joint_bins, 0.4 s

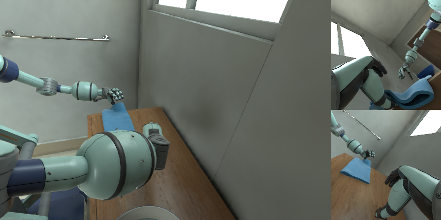R joints 107 42 -131 74 6 46 81, 634 -182 97, 12 41 -90, 23 87 43, 70, tips 15 4 124, 21 89 125, 4 89 125, -12 90 122. L joints 31 38 -30 68 -22 71 71, 575 198 51, 31 -90 -31, -1 32 -95, 70, tips 15 -4 124, 21 -89 125, 4 -89 126, -13 -89 122. Torso joints 309. Camera 473 -627 548, 37 76 -53, 92 -37 11

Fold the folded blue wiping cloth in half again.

128 128 128 128 128 128 128 188 128 128 128 128 128 128 128 128 128 128 128 128 128 127 128 125 128 130 126 144 128 122 128 128 135 128 128 135 128 128 134 128 128
